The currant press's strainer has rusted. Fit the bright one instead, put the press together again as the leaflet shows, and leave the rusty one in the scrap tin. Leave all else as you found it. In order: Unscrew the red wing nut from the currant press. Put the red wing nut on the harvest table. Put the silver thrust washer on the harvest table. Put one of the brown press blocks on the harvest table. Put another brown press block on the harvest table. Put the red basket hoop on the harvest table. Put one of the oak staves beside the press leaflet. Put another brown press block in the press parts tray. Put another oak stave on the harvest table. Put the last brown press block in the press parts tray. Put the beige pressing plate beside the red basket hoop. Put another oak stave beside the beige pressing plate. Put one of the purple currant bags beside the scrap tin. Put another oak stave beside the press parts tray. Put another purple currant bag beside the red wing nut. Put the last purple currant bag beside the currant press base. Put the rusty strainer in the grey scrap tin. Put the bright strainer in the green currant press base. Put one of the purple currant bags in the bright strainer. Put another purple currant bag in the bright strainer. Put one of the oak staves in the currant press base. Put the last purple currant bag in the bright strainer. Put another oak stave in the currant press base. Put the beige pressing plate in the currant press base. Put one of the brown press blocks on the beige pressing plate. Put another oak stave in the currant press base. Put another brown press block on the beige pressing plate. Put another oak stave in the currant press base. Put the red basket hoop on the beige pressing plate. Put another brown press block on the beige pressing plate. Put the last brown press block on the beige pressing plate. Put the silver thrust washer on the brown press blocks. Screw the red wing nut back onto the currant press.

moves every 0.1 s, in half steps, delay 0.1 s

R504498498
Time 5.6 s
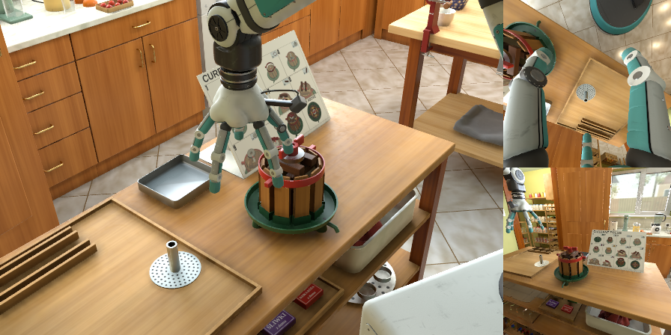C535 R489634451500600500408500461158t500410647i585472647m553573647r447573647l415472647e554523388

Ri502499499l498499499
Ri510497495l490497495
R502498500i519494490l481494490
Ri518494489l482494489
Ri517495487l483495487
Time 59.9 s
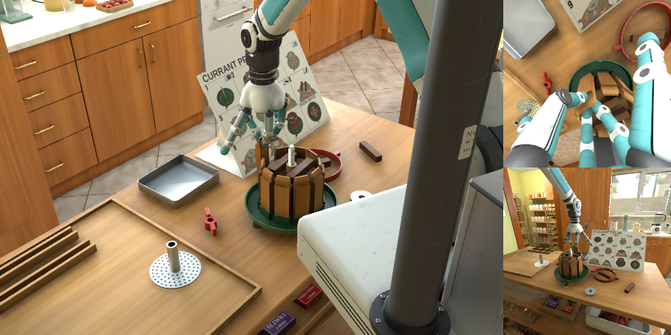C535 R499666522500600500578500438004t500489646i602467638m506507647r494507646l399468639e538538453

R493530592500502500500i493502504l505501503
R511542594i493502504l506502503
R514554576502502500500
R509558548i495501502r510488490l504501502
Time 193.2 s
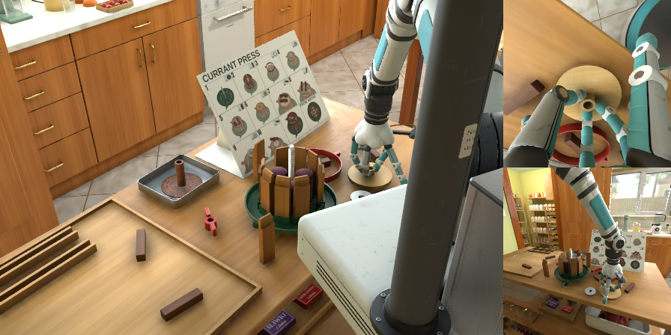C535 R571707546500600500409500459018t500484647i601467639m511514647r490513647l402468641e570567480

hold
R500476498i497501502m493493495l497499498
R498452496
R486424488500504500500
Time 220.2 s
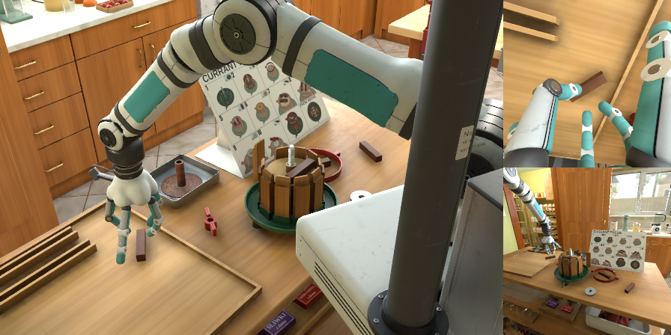C535 R429696480500600500599500517039t500472646i613464629m517522646r484522647l387463629e498568440

R498540498500506500500t500502500m499499500r501499500
R498548498t500505500m497497500r503496500
R500540500
R502524500t500505500m497497500r503496500
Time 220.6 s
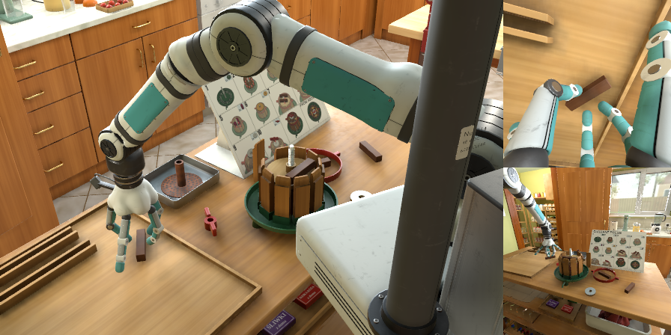C535 R429705480500600500599500514034t500476647i613464629m515521646r485520647l387463629e495576441

R504508498t500505500m497496500r503496500
R502500498t500505500r503496500
Rt500505500m498496500r503496500
Rt500505500m497496500r503495500
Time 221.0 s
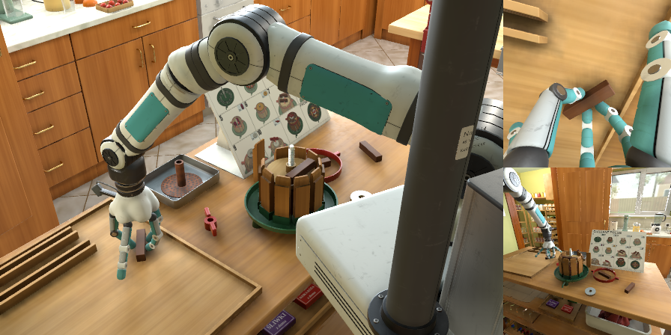C535 R429708480500600500599500514023t500482647i613464629m512517646r489516647l387463629e495577441

Rt500500499m497496500r500499500
Rt500503498m499498499r502497498
R504500500t500508496i496501503m498496497r504494496l504501504
Rt500512494i494502505m496493495r506491494l506502505
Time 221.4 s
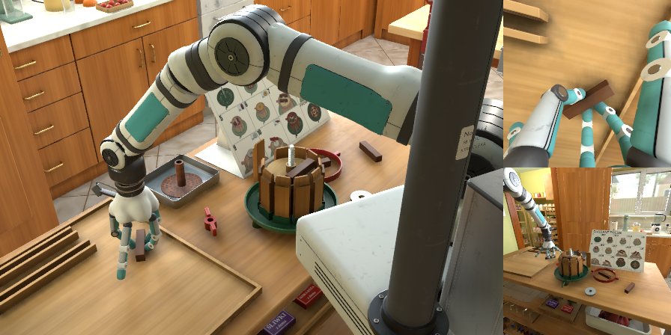C535 R429708480500600500599500514021t500482647i613464629m510515647r489515647l387463629e495577441

Rt500512494i494502505l506502505
R502486498i494502505r504491495l506502505
R502464498i494502505m497493496l506502505
R514440504500504500500i494502504l506502505
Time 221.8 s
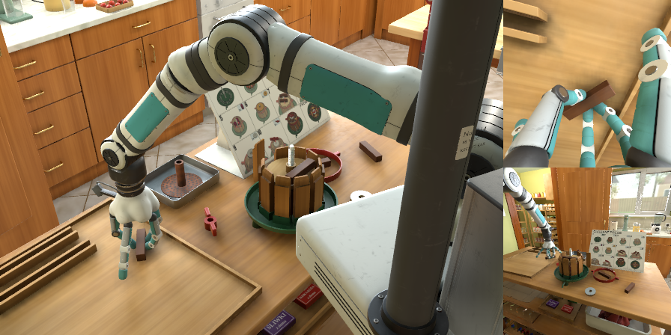C535 R429706480500600500599500514018t500484646i605466635m510515646r491515646l394466635e496575441

R538422513500512500500i494502504m497492496l506502504
R565418524500518500500i493502504l505502503
R585422531500522500500i493502504r503490495l504501502
R599430537500526500500i493502504m498492496l505502503
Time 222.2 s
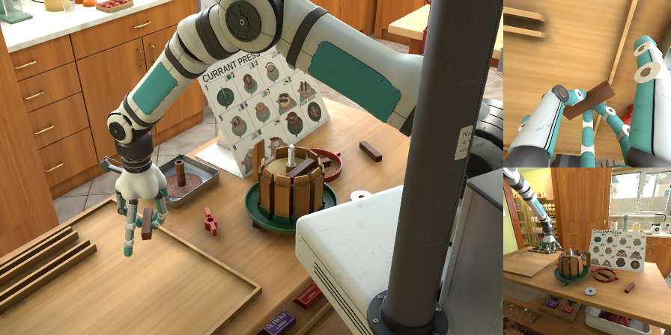C535 R436692483500600500600500506018t500484646i599468640m510515646r491515646l401468640e502562441

R603436539500530498500i495502503l505502503
R605440539500530498500i495502503r502490495l505502503
R607438541500530498500
R607436541498530498500
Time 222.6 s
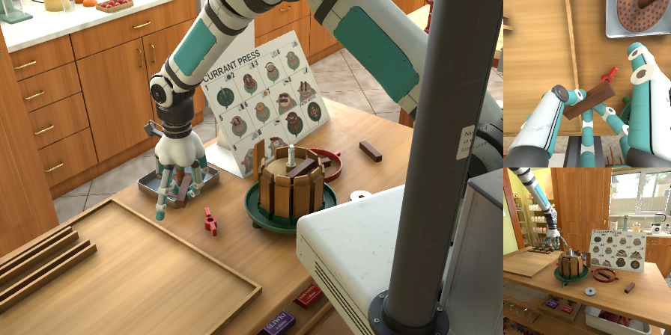C535 R458678492499600501599501485018t500483646i591471644m510514646r491514646l407470643e516545443

R607438541498530498500
R605438541500530498500
R605438541500528500500
R605440541500528500500
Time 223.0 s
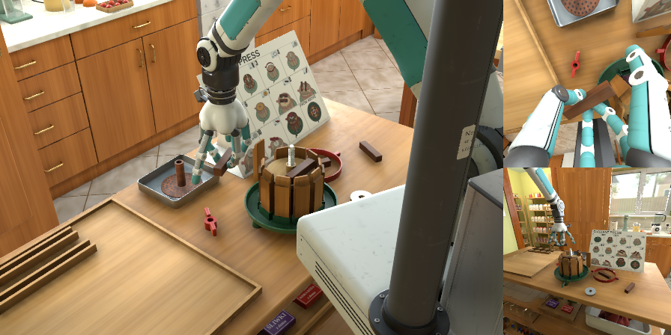C535 R484662502500600500592500460018t500483647i589471645m510514646r491514646l408470644e535531442

R603444541500528498500m499492497r501491496l501500500
R593460537500526498500
R577484530500522498500
R553518520500514498500l502501501
